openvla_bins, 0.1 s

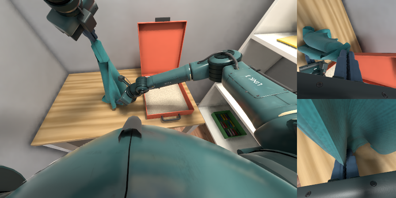R -171 11 577, -69 35 64, 26 -70 66, 3. L -194 -216 341, -11 -1 99, 52 -86 5, 3. Base. Camera 534, 0 -60 -80

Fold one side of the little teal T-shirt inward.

128 125 121 123 129 132 12 123 121 127 125 126 133 0 128 128 128
